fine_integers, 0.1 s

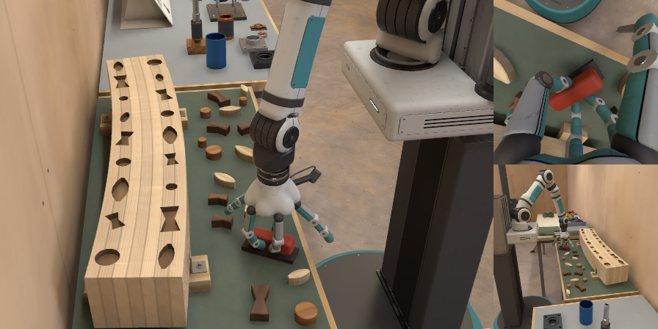R 393 250 38, 0 0 -100, 53 85 0, 29, tips 0 -24 146, 108 -35 133, 11 18 146, -12 19 146, -109 -35 133. Base. Camera 580 1144 826, -13 -82 -56, -99 15 0
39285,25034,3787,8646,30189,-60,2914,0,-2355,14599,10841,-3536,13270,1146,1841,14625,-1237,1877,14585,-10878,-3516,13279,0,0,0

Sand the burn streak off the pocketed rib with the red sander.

39362,25028,4480,8647,30184,-57,1414,0,134,13134,10241,-3336,13770,-82,-141,13337,-144,110,13432,-10278,-3316,13779,-2,-4,0
